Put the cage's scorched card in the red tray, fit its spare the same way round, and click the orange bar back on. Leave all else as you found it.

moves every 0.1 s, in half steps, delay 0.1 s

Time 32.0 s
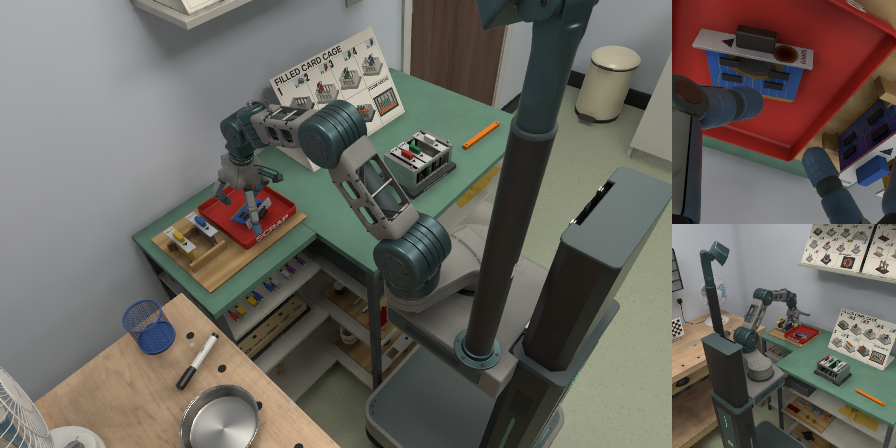C546 R419714487474595518411483458048t500467657i624500638m500534657r376500638e488629432

R470488484486546517500
R469488485480548511500e488510499
R469490485478548504500e475520507
R468492482477546498500
R467492484477546494500
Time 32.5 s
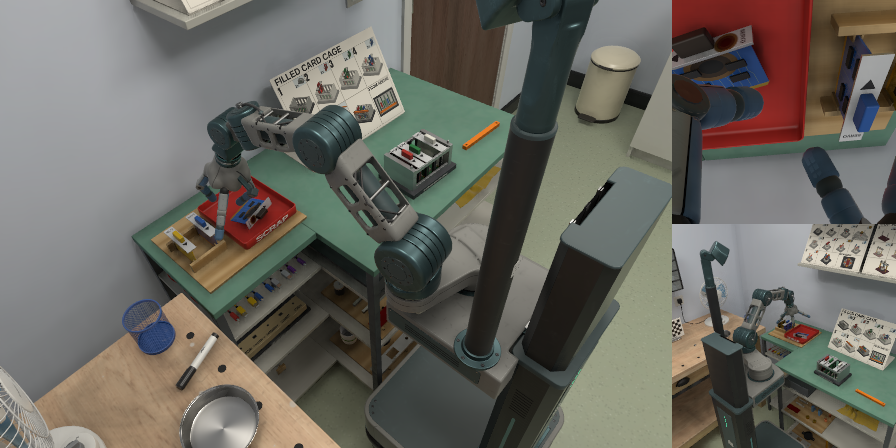C546 R411710483472595516404471504048t500467657i624500638m500534657r376500638e486630430

R466492486478548489500
R464492485479548488500
R463494483480546486500
R461494482482544484500
R458496483486540482500
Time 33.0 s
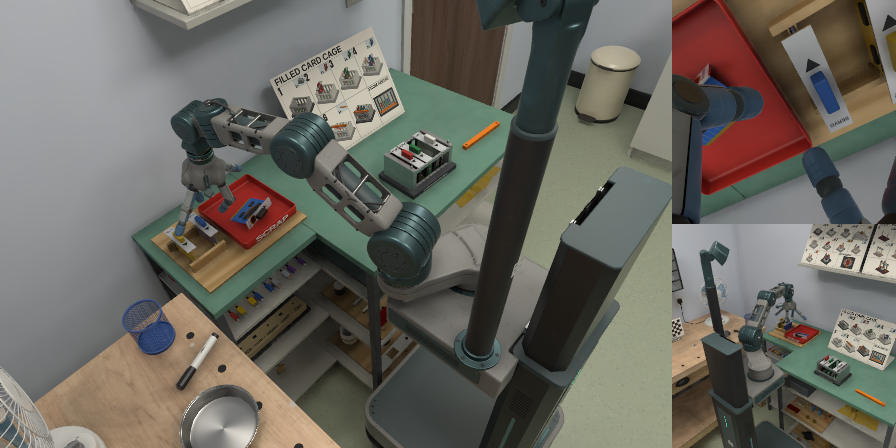C546 R402708478488599507414486549048t500467657i624500638m500534657r376500638e474637437

R458498483487534484500
R466500483491524489500
R477500491497516493500e475528531
R487500494500506497500e492508519
hold
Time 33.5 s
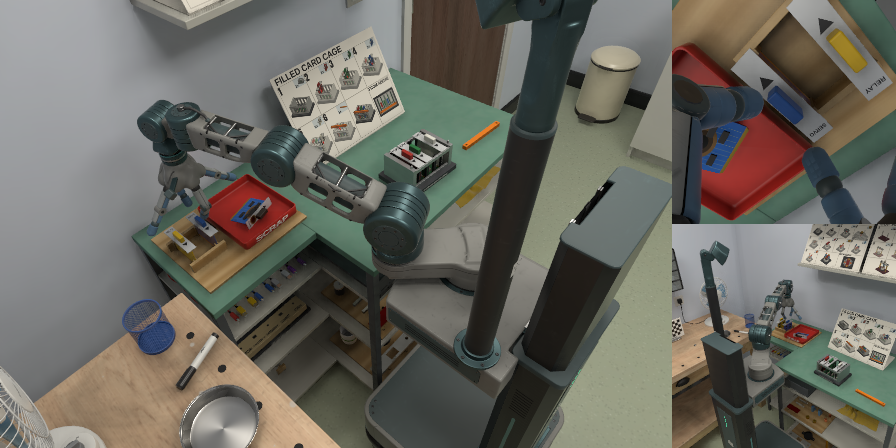C546 R394708474500600500428500569048t500467657i624500638m500534657r376500638e461650446

hold
hold
hold
hold
R500514500
R500528500500500500500e505492503
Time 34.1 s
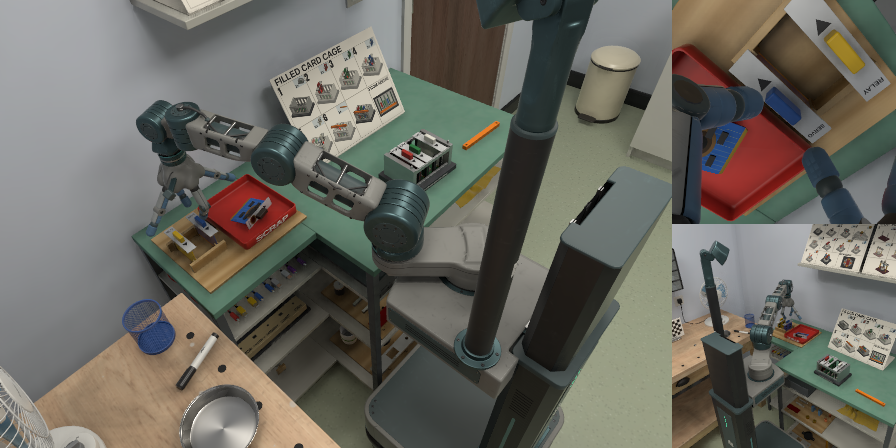C546 R394708474500600500427500569048t500467657i624500638m500534657r376500638e461650448

R502536501
R503536502
R501530498
R500522497
R499512502
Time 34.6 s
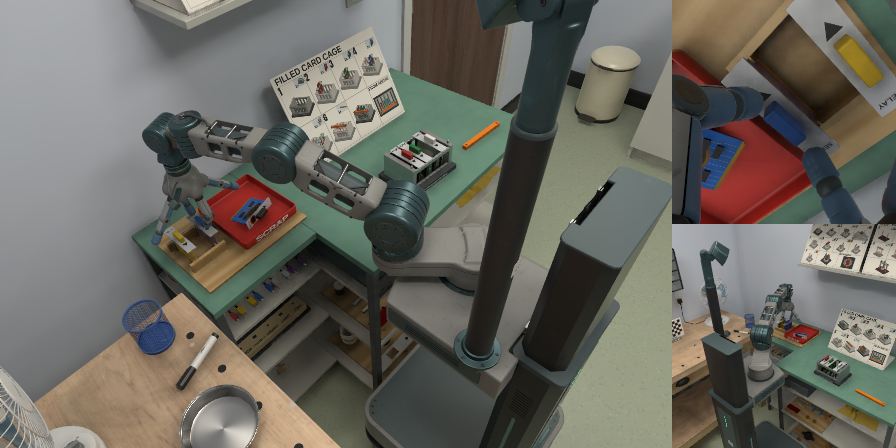C546 R394716474500600500427500569048t500467657i624500638m500534657r376500638e461649448

Rt500505500m500496500
R500500500
Rt500505500m500496500
R498500499t500505500m500496500
Rt500505500m500496500
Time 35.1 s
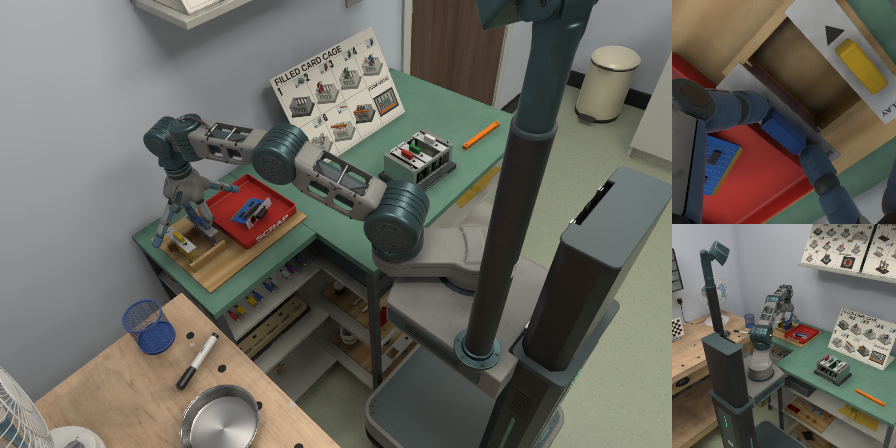C546 R394718473500600500427500569040t500472657i624500638m500530657r376500638e461650447

Rt500505500m500496500
Rt500499500m500496501
Rt500503499m500497499
Rt500510496i498500502m500488495r503500502
Rt500516493i494500505m500480490r506500505
Rt500517491i493500506m500477488r507500506
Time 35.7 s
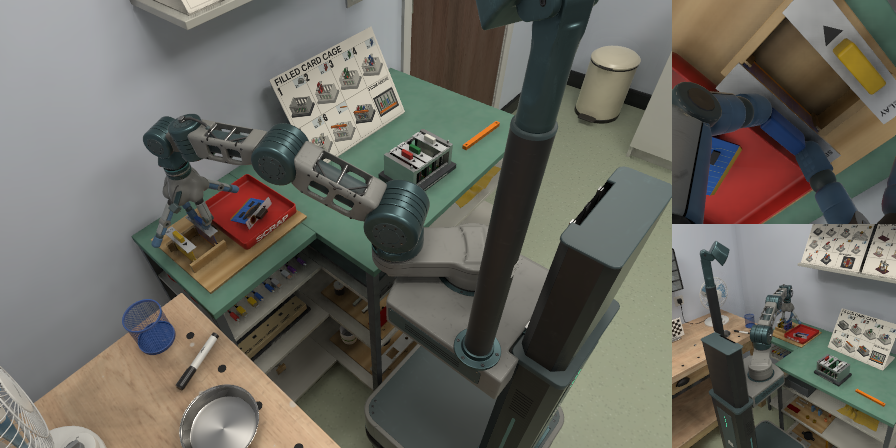C546 R394718473500600500427500569032t500475658i623500639m500526657r377500639e461650448

R500498500t500517492i493500506m500476488r507500505
R500490500i493500505r507500505
R500478500i493500505r507500505
R502460501i493500505r507500505
R500448500i493500505r507500505
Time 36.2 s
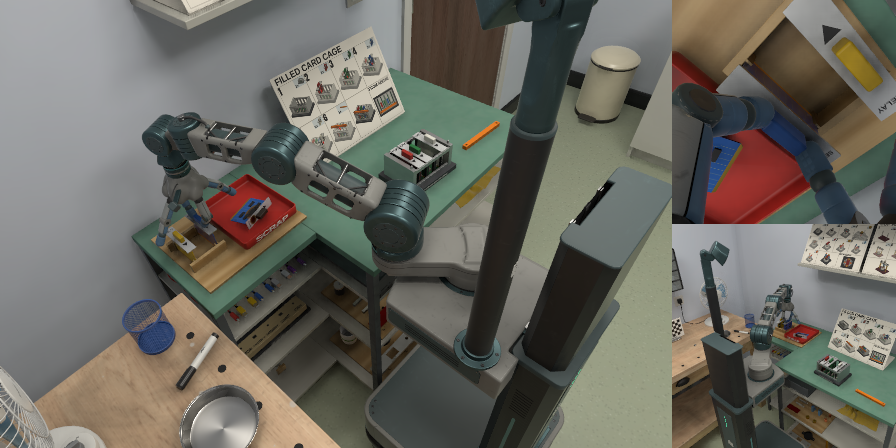C546 R394716474500600500428500569030t500477657i613500647m500526657r387500647e461650448

R502452501i493500504r507500504
R500466500i496500502r507500504
R500482500i498500501r507500504
Ri496500502r507500504
hold
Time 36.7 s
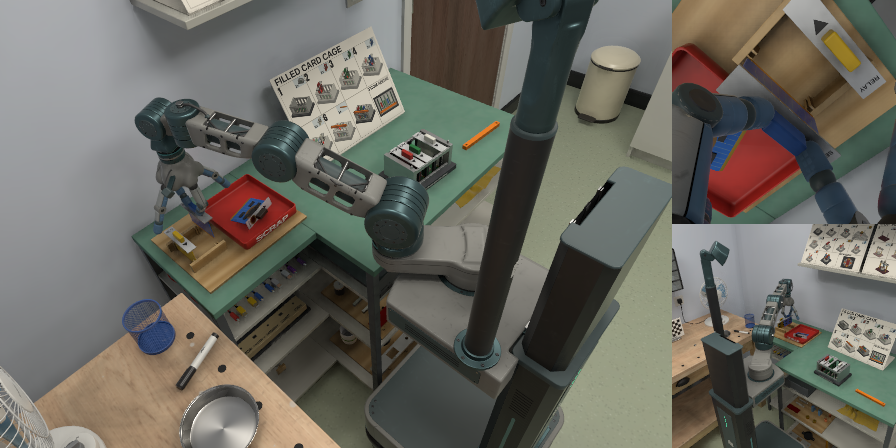C546 R394706474500600500427500569030t500477657i605500652m500526657r397500653e461649449

hold
R514498505502500501500t500515493i496500502m500476487e512476484
R531496512502500504500e533450474
R555490522505500513500e563420466
R574486530509502519500e584406457
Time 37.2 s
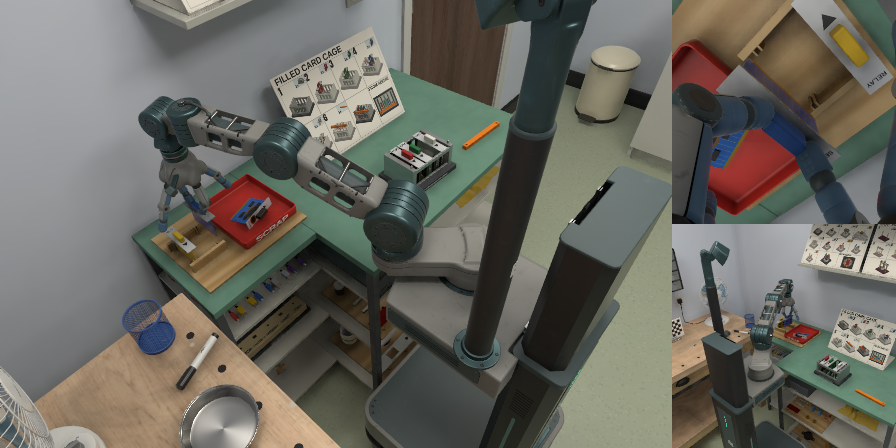C546 R396706475499600501427499569030t500477657i600500655m500526657r402500656e464645447

R592482536513502524500
R606482541518502527500
R620482546520502527500
R623480548521502522500
R619480550516504512500
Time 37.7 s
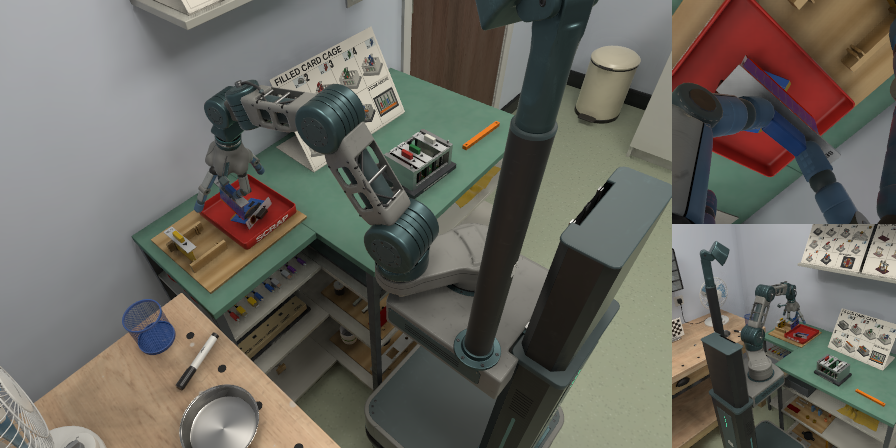C546 R420702485476596513431473568030t500477657i599500655m500526657r402500656e491621434

R615480552510504500500
R614480554506504492500
R615480552505506489500
R615482552504506488500
R616482551504504488500
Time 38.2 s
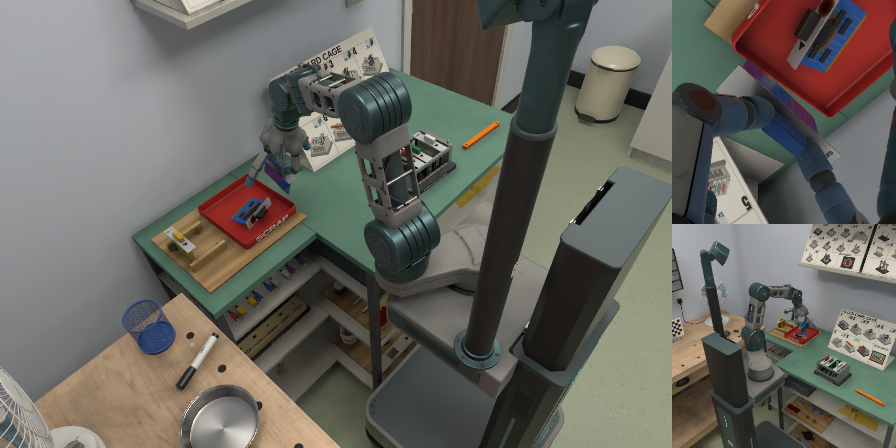C546 R451696499474593524434464566030t500477657i599500655m500526657r402500656e508614427

R615482552503504490500
R615480549503506490500
R615482549504506488500
R617482549504506488500
R619482547503504490500
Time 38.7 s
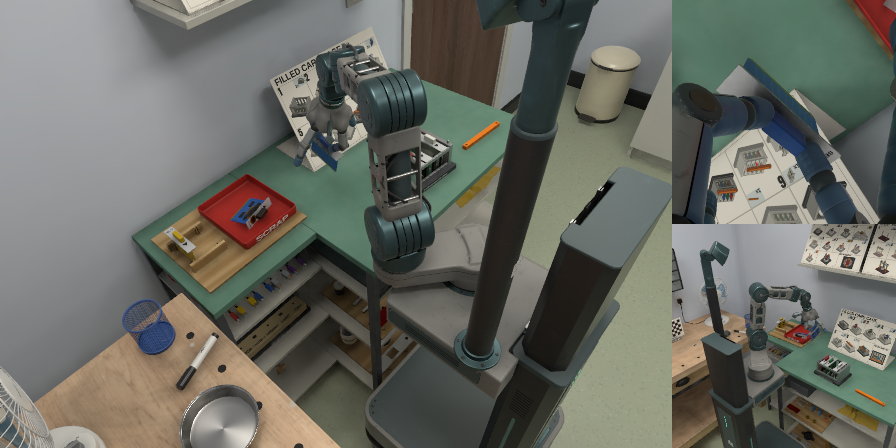C546 R482691513484594529434468568030t500477657i599500655m500526657r402500656e515612427

R617484546503504490500
R618486544503504490500
R618486542498504489500
R619488543491504489500
R621492544476504488500
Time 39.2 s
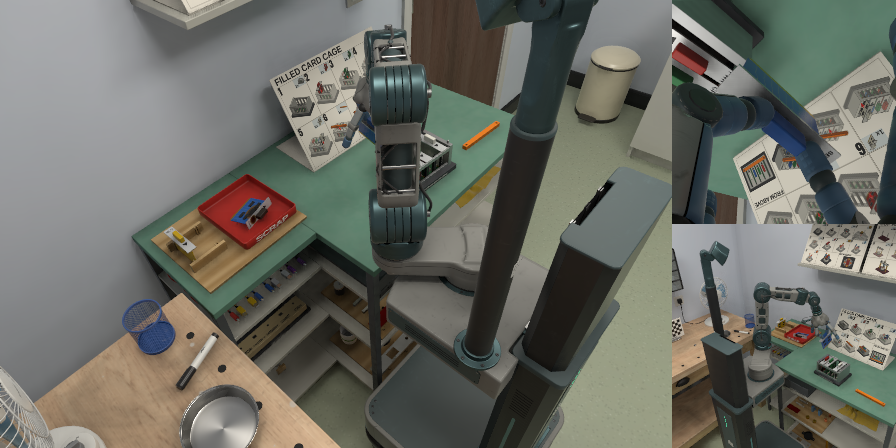C546 R513687524493595531433473569030t500477657i599500655m500526657r402500656e518612434

R618498542467504491500
R608506538465502495500
R584520527472500498500t500515494i498500500m500475487
R548534515484502498500
R520540507491502499500e507518532
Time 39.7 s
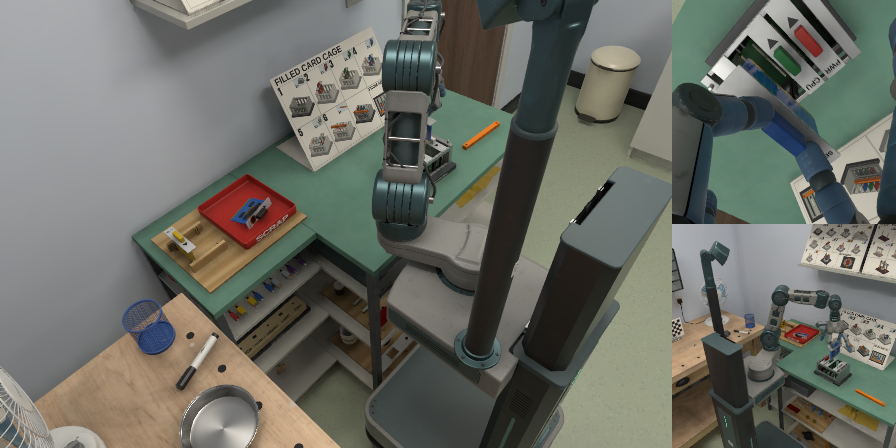C546 R542688534500600506433496574030t500477657i598500656m500526657r402500656e526614460

R504536505494500498500
R499526504496500499500
R500512503
hold
hold
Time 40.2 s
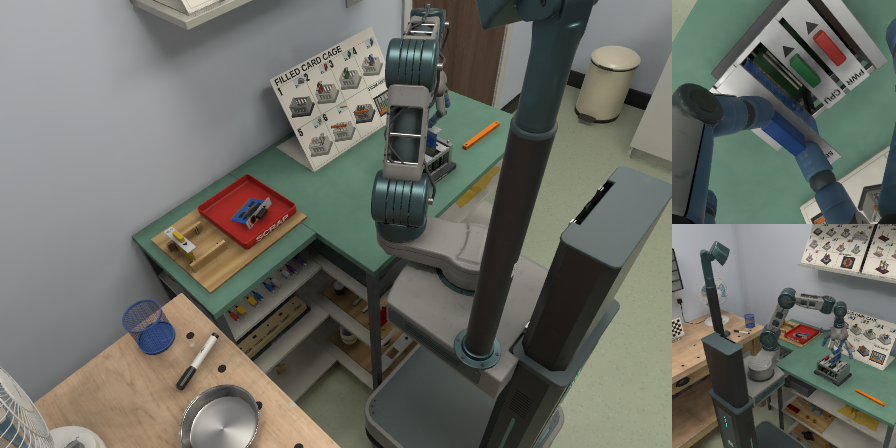C546 R545696535500600499434500575030t500477657i597500656m500525657r402500656e527618466

hold
R502502501
R500504500
R500506500
R500508500
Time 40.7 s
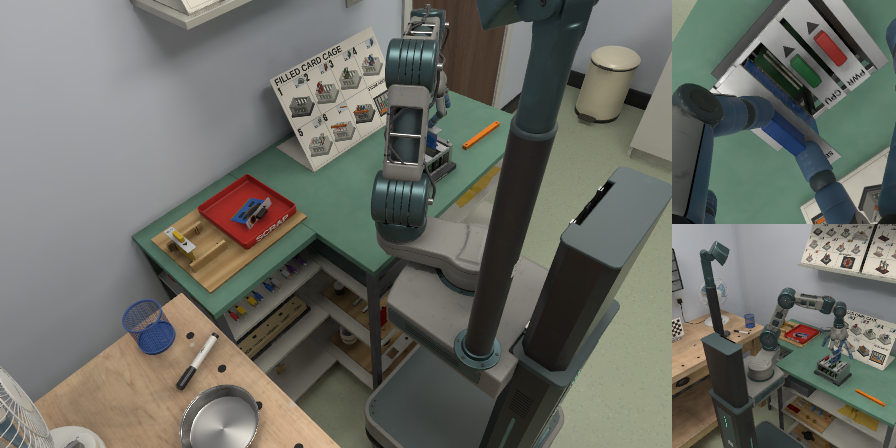C546 R545696535500600500434500575030t500477657i597500656m500525657r402500656e527618466

R500512500
R500514500
R500518500
R500518500
R500512500
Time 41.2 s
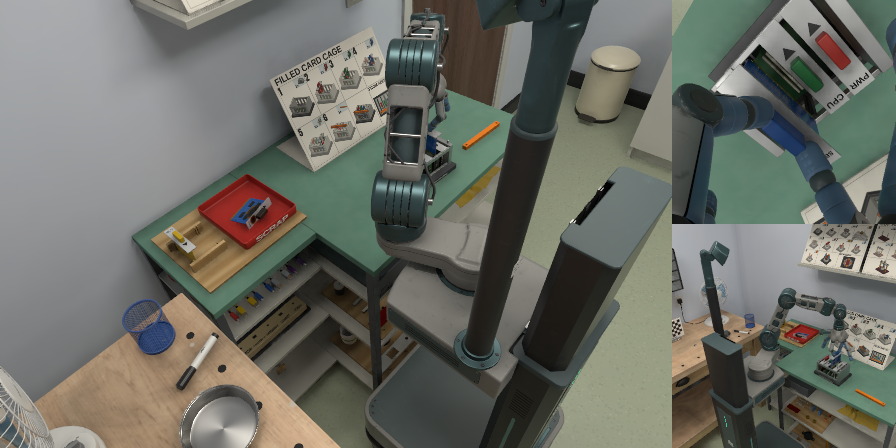C546 R545699535500600500434500575030t500477657i597500656m500525657r402500656e528618467

hold
hold
hold
R500512500
R500528500
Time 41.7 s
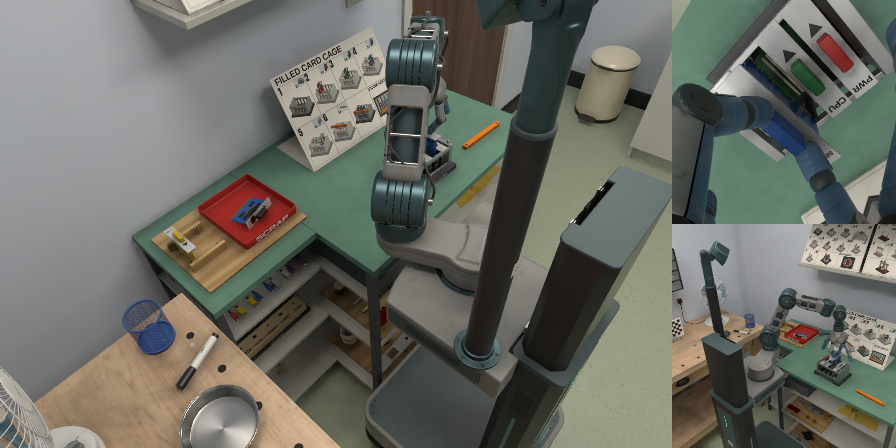C546 R545701535500600500434500575030t500477657i597500656m500525657r402500656e528618467

R500544500
R500552500
R500548500
R500536500
R500526500
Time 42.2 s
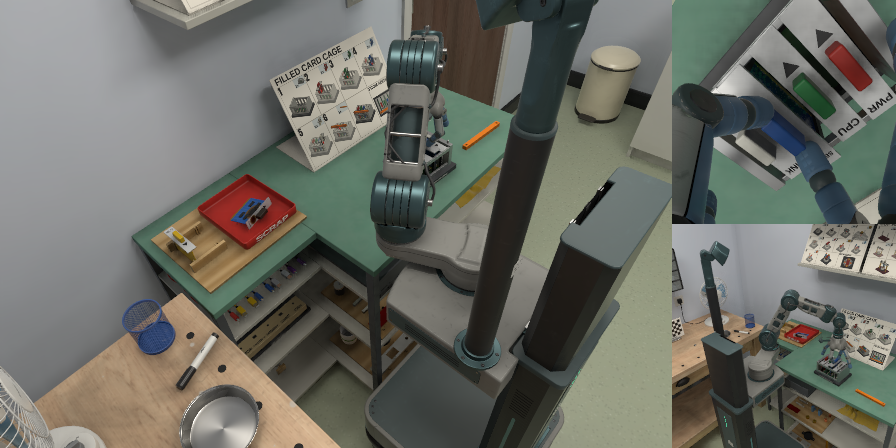C546 R545713535500600500434500575030t500477657i597500656m500525657r402500656e528620470

R500524500
R500524500
R499526502
R499522502
Rt500516492m500477488
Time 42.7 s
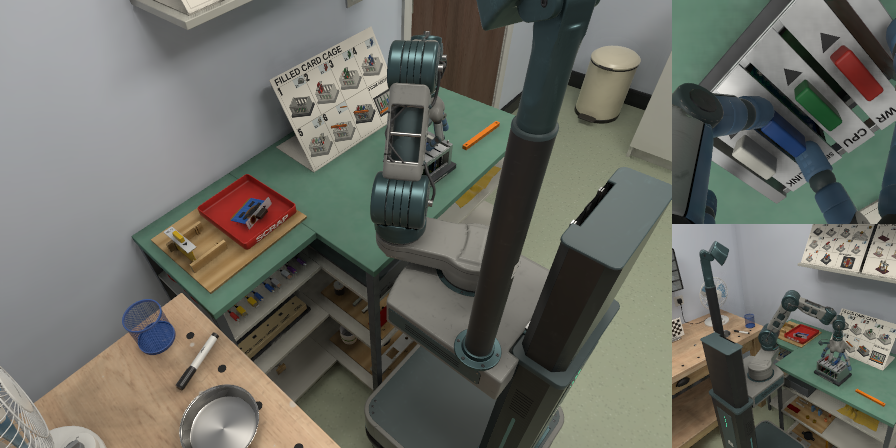C546 R545716535500600500434500575030t500477657i597500656m500525657r402500656e529621472

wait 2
R499512502
R499506502
R499500502
R499496502
R499496502
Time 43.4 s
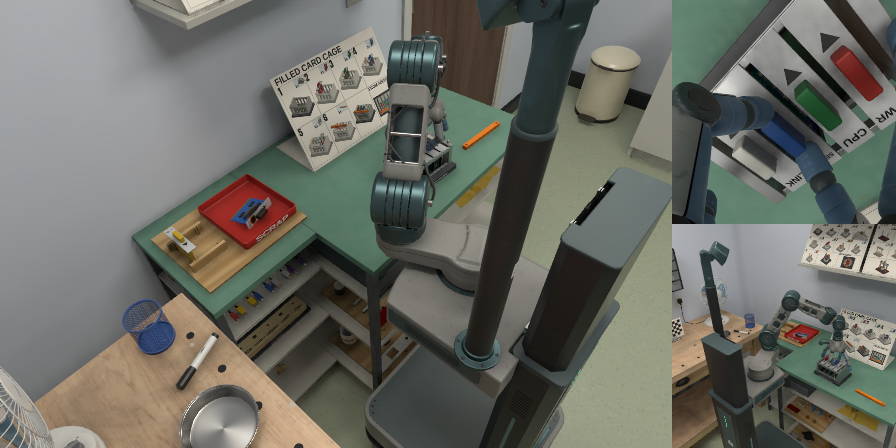C546 R545716535500600500434500575030t500476657i597500656m500525656r402500656e529621471

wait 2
R500496500t500509497m500488496
Rt500500499m500500499
R499496502t500498500m500502500
Rt500496500m500504500
R500498500t500493500i508500496m500506500r493500496
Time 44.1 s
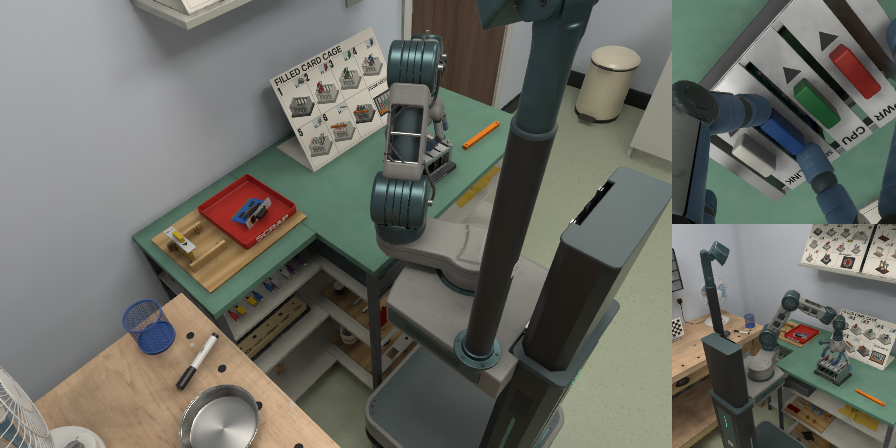C546 R545715535500600500434500575035t500473657i597500656m500527657r402500656e529621471

Rt500493500i514500493r485500491
Rt500495500i519500489r482500488
R500498500m500502500r486500490
R500484500i512500491m500501501r489500492
R502466501t500504500i510500492m500497501r490500493
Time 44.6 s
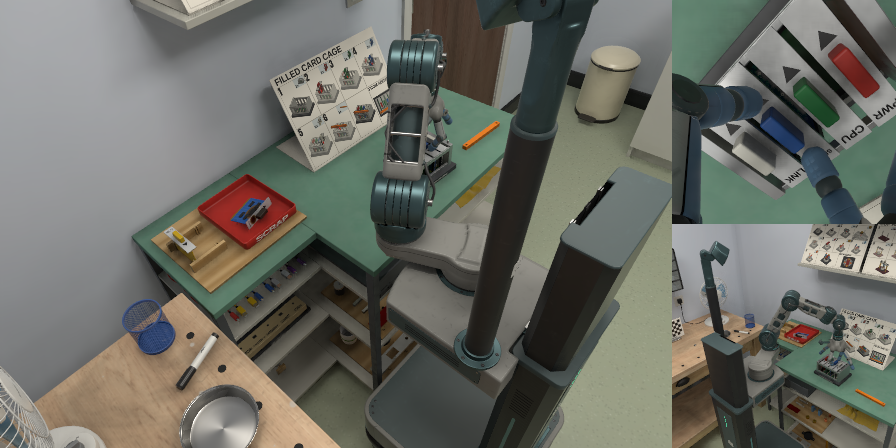C546 R545715535500600500434500575048t500466657i615500645m500533657r384500644e529621471

R514444508507500497500
R532432520515500496500t500504500m500495500
R562432541529500491500t500504500m500495500
R587446557538500488500t500504500m500495500
R603468568539500486500t500501500m500499500
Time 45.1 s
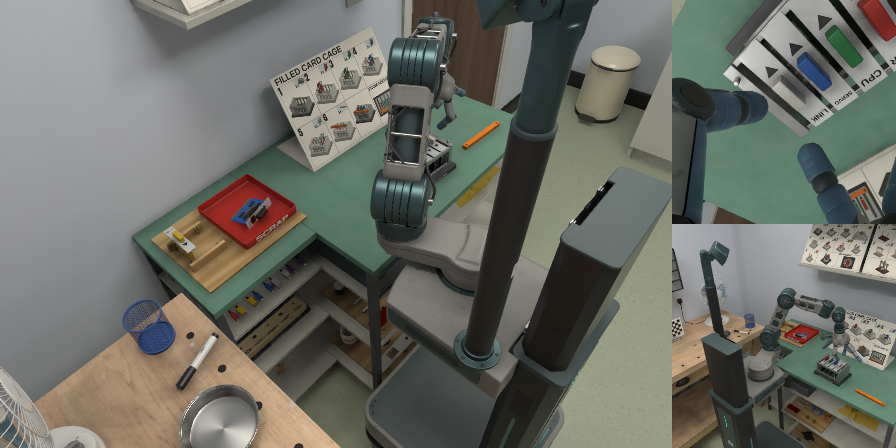C546 R555699542505599515433492574037t500472657i624500638m500528657r376500638e529617466

R607492574531500488500t500504498i499500501m500492497r501500501
R608522576513500492500t500499500i500500499m500499500r500500499
R603548576497500498500t500504499i499500501m500493498r501500501e568550595
R595572570479500505500t500507498i495500504m500489496r505500504e584566621
R584590562467500511500t500510496i493500506m500485493r507500506
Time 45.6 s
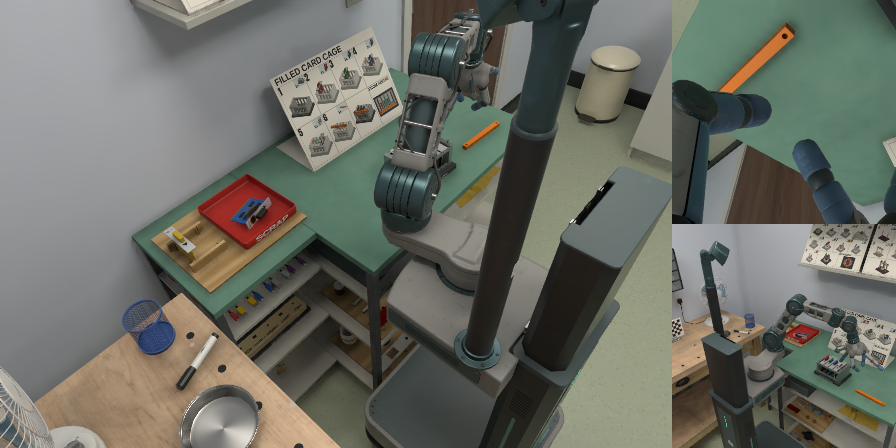C546 R582703561511596527433487573027t500476656i623500639m500521656r377500639e541622478

R571600553465500515500t500498502i502500499m500506502r498500499
R557602540471502514500t500494503
R534578524481500509500
R520550514489500505500
R508524506
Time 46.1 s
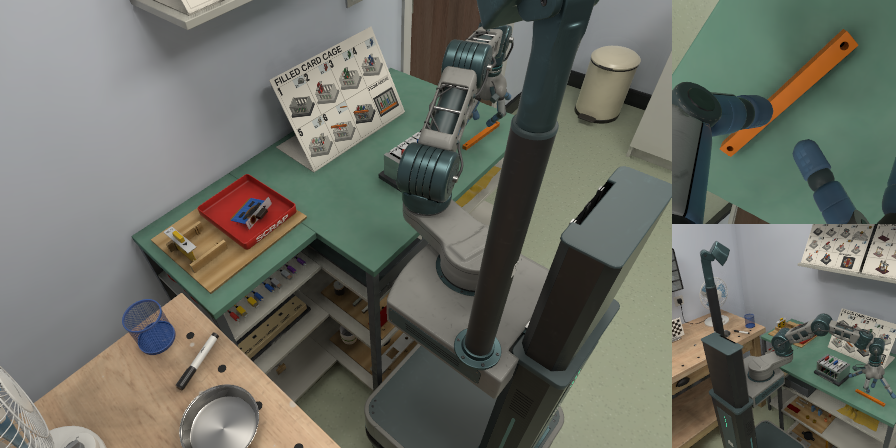C546 R597726571500600501433500575030t500475657i624500638m500524657r376500638e563642507

hold
hold
hold
R500516500
R500532500
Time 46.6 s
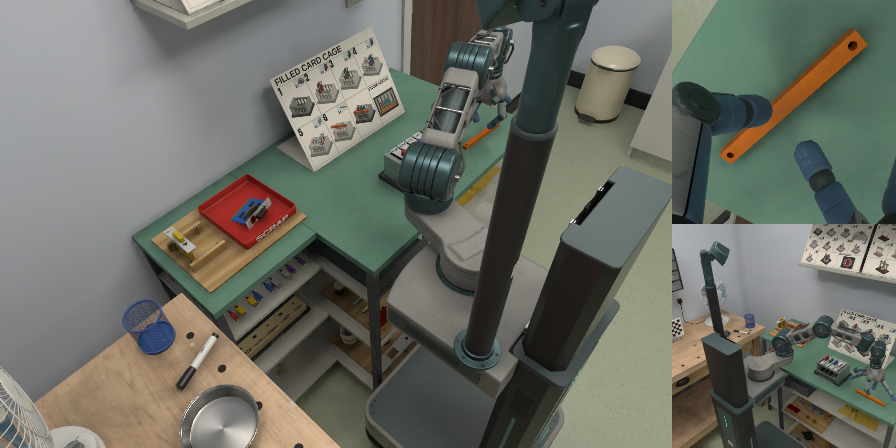C546 R598728572500600500434500575031t500475657i624500638m500525657r376500638e565645510

R500542500
R499542502
R500534500
R500522500
R500510500
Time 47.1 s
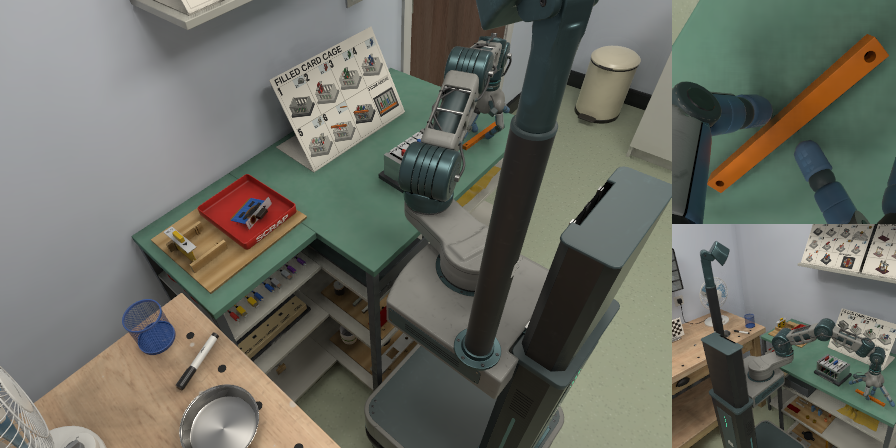C546 R598738572500600500434500575031t500475657i624500638m500525657r376500638e566648511

Rt500504500m500496500
R498500499
Rt500505500m500496500
R498500499t500505500m500496500
Rt500505500m500496500
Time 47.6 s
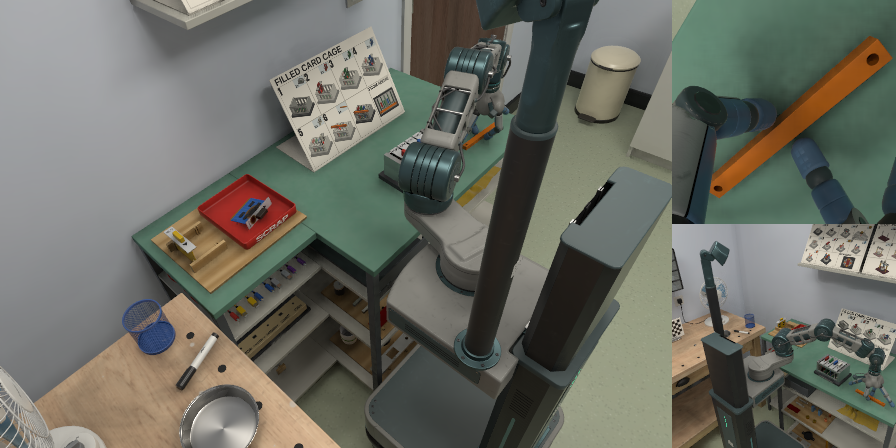C546 R597739572500600500434500575022t500480657i624500638m500521657r376500638e566649511

Rt500505500m500496500
Rt500505500m500496500
Rt500505500m500496500
Rt500502499m500497499
Rt500506496i498500502m500490494r502500502
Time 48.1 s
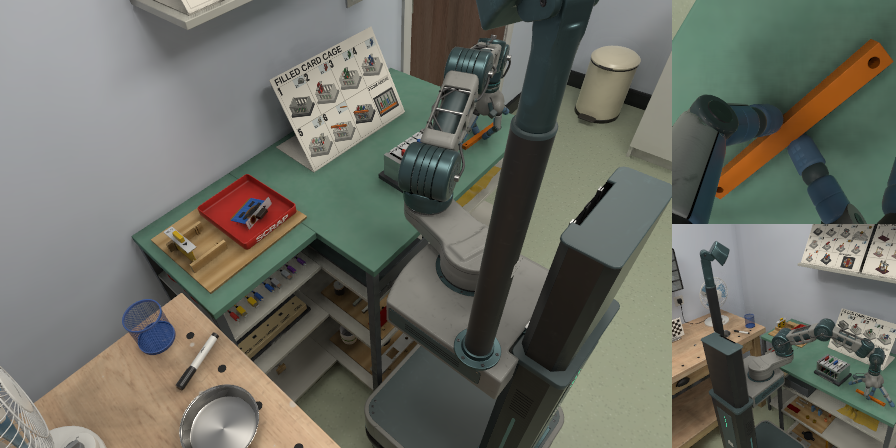C546 R597739571500600500434500575013t500486658i624500638m500517658r376500638e566649511

Rt500510493i494500505m500483490r506500505
R500498500t500511494i493500506m500482490r507500506
R500490500i493500506r507500506
R500480500i493500505r507500505
R500472500i493500505r507500505
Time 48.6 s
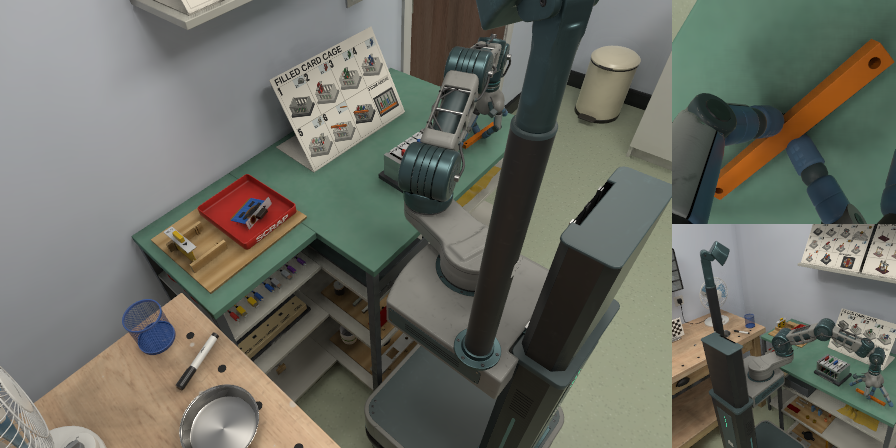C546 R597737572500600500434500575011t500486657i617500644m500516657r383500645e566648511

R500470500i493500505r507500505
R500480500i493500505r507500505
Ri493500505r507500505
hold
Ri499500501r501500500
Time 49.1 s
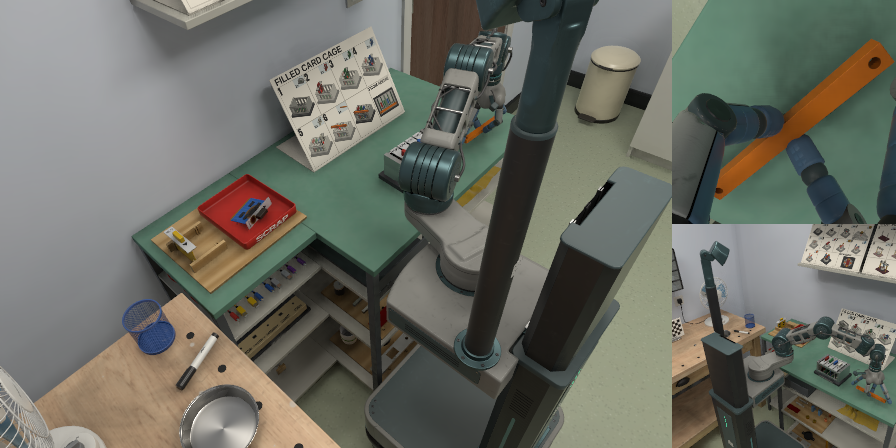C546 R597733572500600500434500575011t500486657i606500652m500516657r394500652e565646510

R501496498i503500498r497500498
R498484496503500500500
R491468491507500497500
R481438482515500493500e459458451
R474410471523500489500
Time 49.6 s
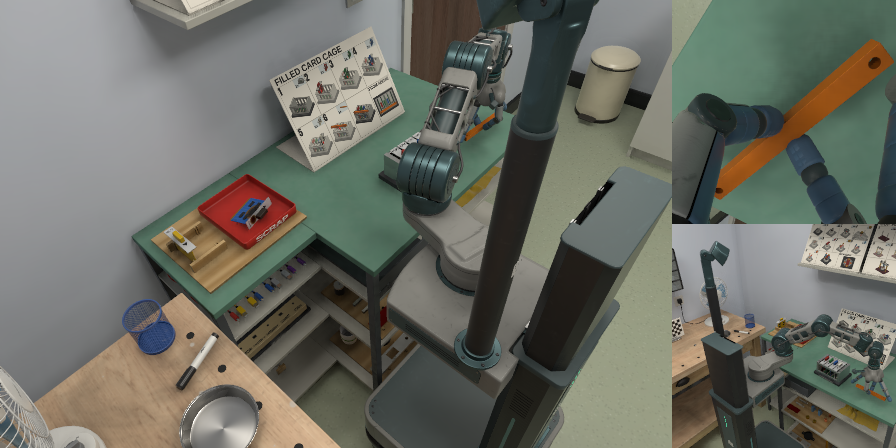C546 R596728570501600504434498575011t500486657i608500651m500516657r392500651e564643508

R462394461530500485500
R455392453535500485500
R446398445529500491500
R437408436520498497500
R430426429509498501500
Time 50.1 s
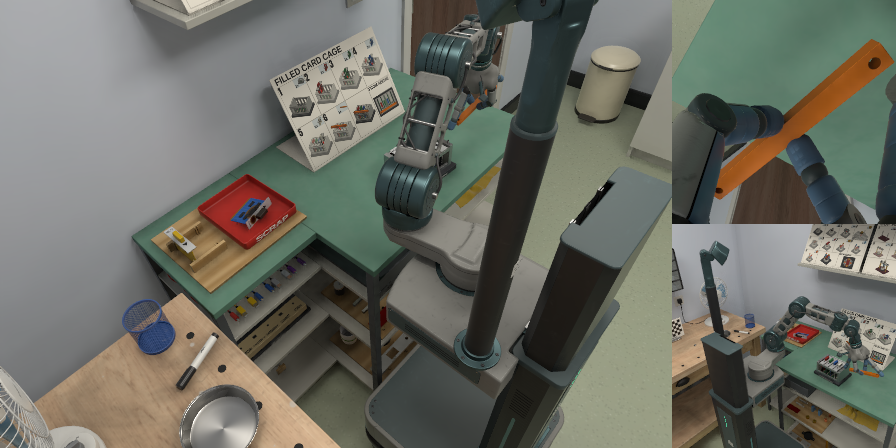C546 R585701559512595531433485573011t500486657i608500651m500516657r392500651e545624481

R421444422501500506500
R414470417491498509500
R414494414485498511500
R414522417472500512500
R420544423459500513500
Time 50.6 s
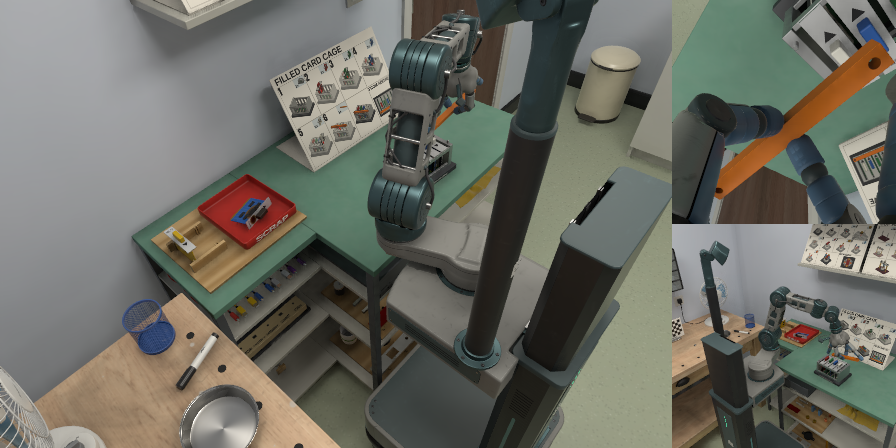C546 R563692538506596528433483572011t500486657i608500651m500516657r392500651e530614457

R431564439459500510500
R448574453464500506500
R469564471478498504500
R488546489490500500500
R498524499497500500500
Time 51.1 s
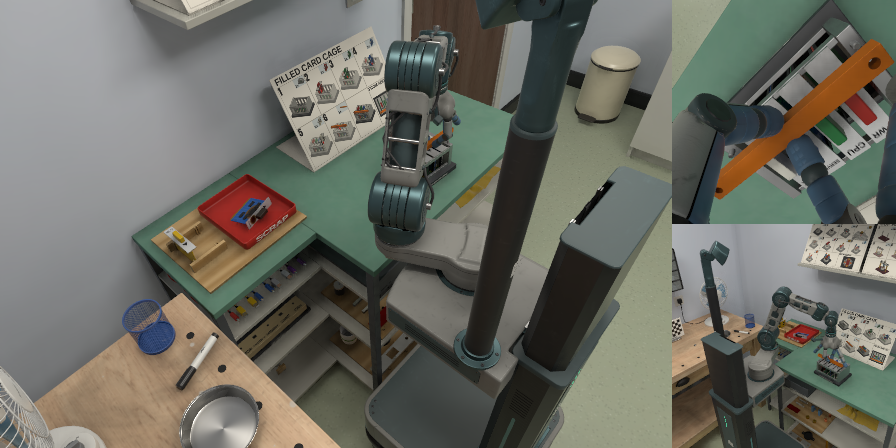C546 R549708524500600501433499575011t500486657i608500651m500516657r392500651e527616459

hold
hold
hold
R501504498t500513493i501500499m500479487r499500499
R501510498m500478487
R501514498t500514492
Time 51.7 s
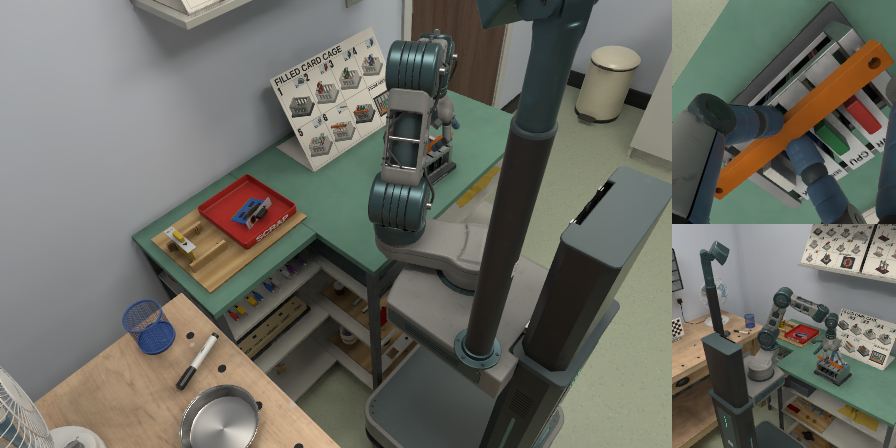C546 R549710524500600500433500575010t500486657i609500651m500516657r391500651e528616461

R500514500m500478487
R500514500
R498514499
R498516499
R500518500
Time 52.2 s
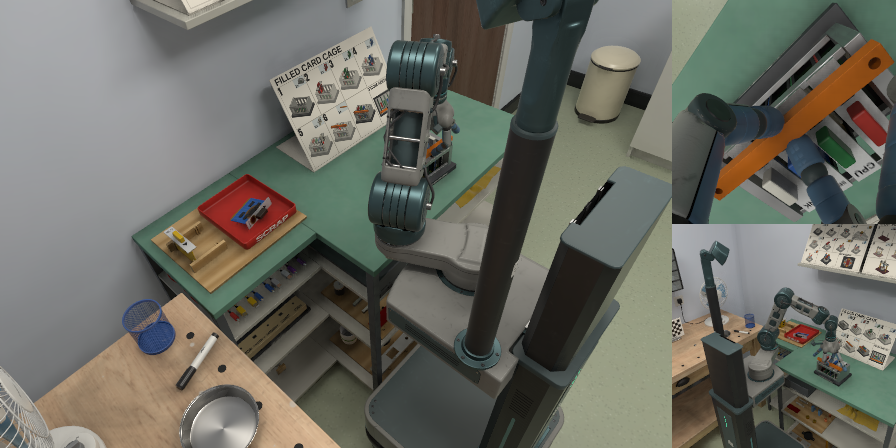C546 R549714524500600500433500575010t500487656i609500650m500516656r391500650e528617462

R502516501
R500512500
R500512500
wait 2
R501506498
R501502498
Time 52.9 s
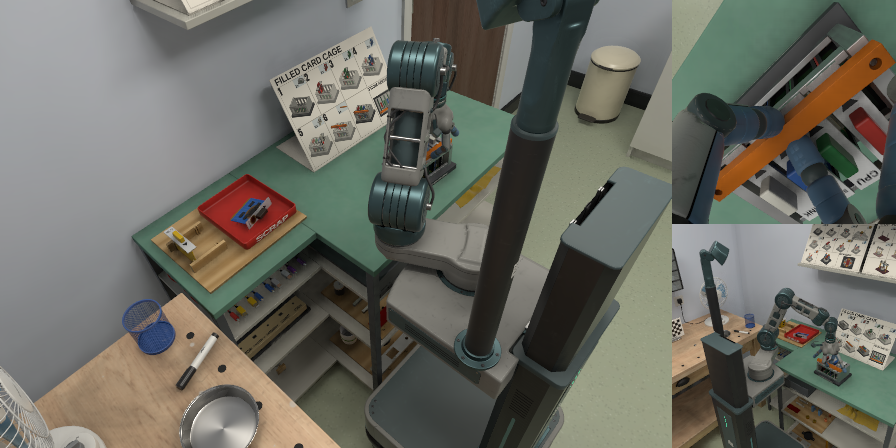C546 R549716524500600501433499575010t500487656i609500650m500515656r391500650e529617463

R500498500
R500496500
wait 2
R501496498t500507497m500488494
R501494498t500500499m500500499
Rt500498500m500502500
Rt500497500m500503500
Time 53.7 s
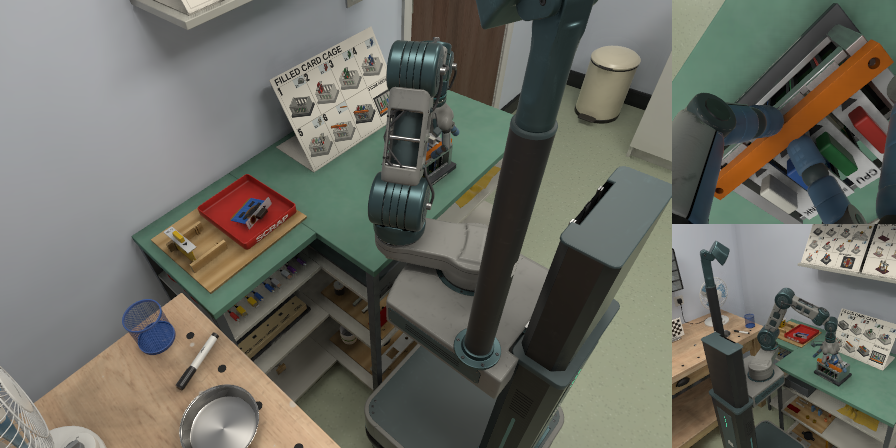C546 R549715524500600500433500575013t500486656i609500650m500518657r391500650e528617463

hold
R500498500
R500486500
R500472500t500494500i503500498m500505500r497500498
R500454500504500498500t500481500i507500495m500518500r493500495
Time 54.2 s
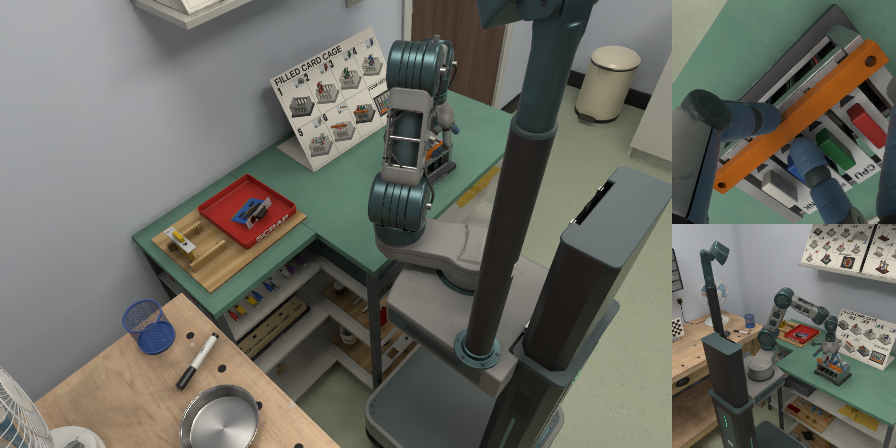C546 R549713524500600500433500575018t500483657i609500650m500520657r391500650e528617462

R500440497510500497500t500471501i510500492m500529501r490500492
R499424494520500497500t500467501i510500492m500537500r490500492
R500414493528500495500t500465500i508500493m500534500r492500493
R500414493530500502500i505500495r495500495
R501422491529500508500r497500497
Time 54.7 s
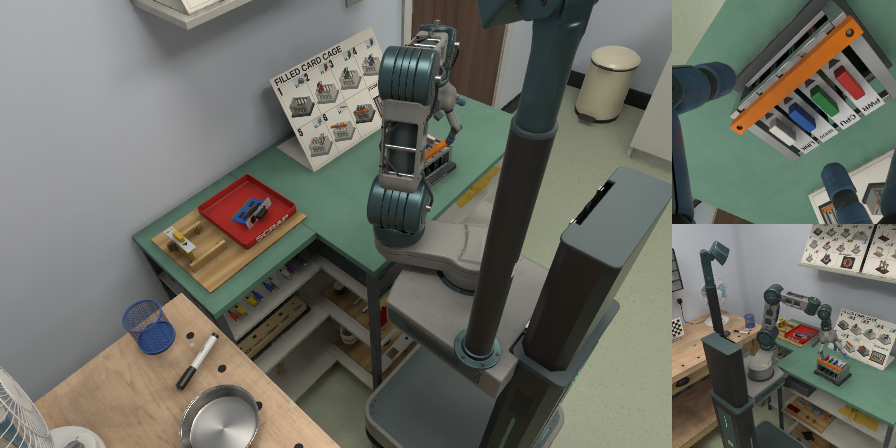C546 R549694523503598517433489574105t500438658i621500641m500561658r379500641e524613449

R502442494520498509500i502500498m500505500r498500498
R501460496513498506500
R501480498507500505500
hold
hold
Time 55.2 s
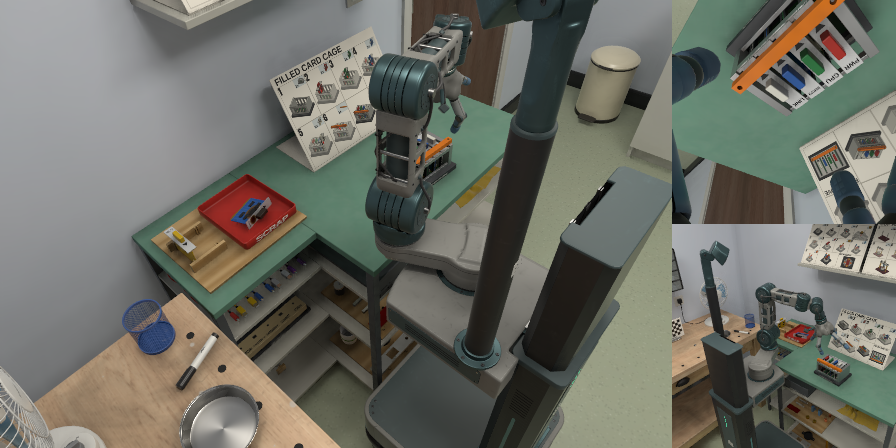C546 R549682522497595531434475571120t500430657i624500638m500569658r376500638e520611438

hold
hold
hold
hold
hold
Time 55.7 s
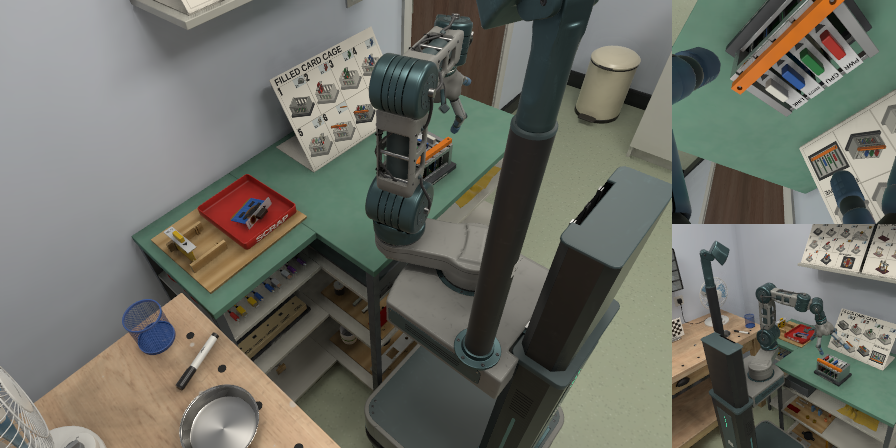C546 R550683522497595531434475571120t500430657i624500638m500569658r376500638e520611438

hold
hold
hold
hold
hold
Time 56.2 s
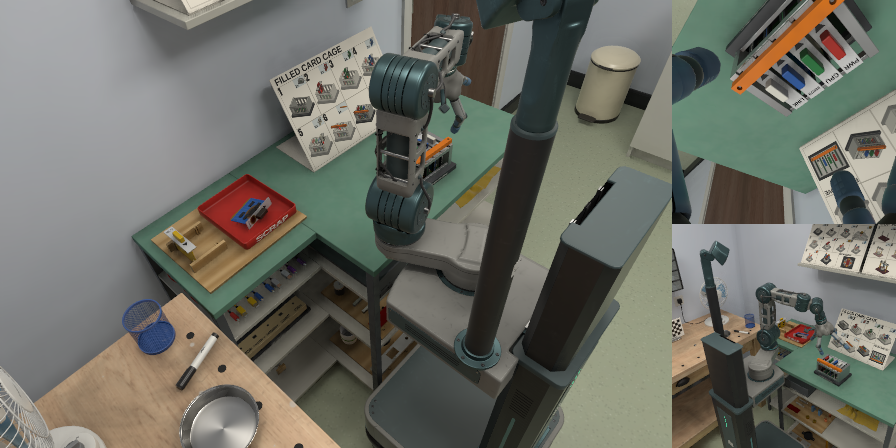C546 R550683522497595531434475571120t500430657i624500638m500569658r376500638e521611438

done
